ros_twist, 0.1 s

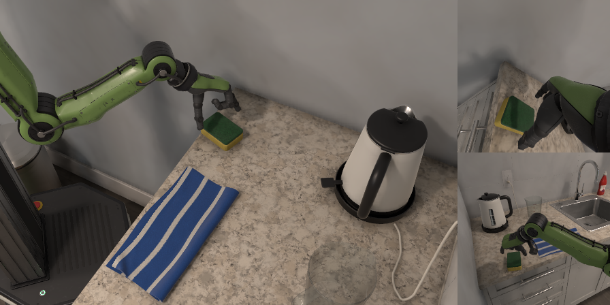R 547 -233 72, 13 -33 -94, 97 25 4, 63, tips 15 -6 124, 15 100 125, 7 43 74, -10 40 66. Camera 327 -1035 951, 18 60 -78, 96 -29 0

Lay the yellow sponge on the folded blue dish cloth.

twist: {linear: {x: 0.003, y: -0.001, z: -0.040}, angular: {x: 0.01, y: 0.04, z: 0.00}}
gripper: {position: 0.063}
thumb: {thumb_x: 0.000, thumb_y: 0.000, thumb_z: 0.000}
index: {index_x: 0.000, index_y: 0.000, index_z: 0.000}
middle: {middle_x: 0.000, middle_y: 0.000, middle_z: 0.000}
ring: {ring_x: 0.000, ring_y: 0.000, ring_z: 0.000}
